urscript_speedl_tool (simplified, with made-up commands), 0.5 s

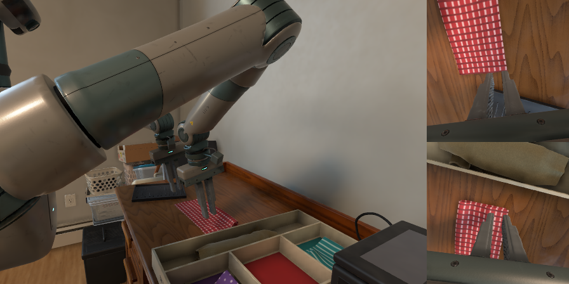R -7 346 699, 18 98 11, -82 21 -53, 16. L -137 346 899, 17 98 11, -82 21 -53, 16. Base. Camera 423, 0 18 98, 100 -2 0

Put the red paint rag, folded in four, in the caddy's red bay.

right: speedl(in_tool([-0.001, -0.015, -0.009, -0.06, 0.03, 0.21]), a=5)
right: rq_move(164)
left: speedl(in_tool([0.000, 0.000, -0.011, -0.01, 0.02, -0.22]), a=5)
left: rq_move(163)
set_base([0.000, 0.000, 0.000])
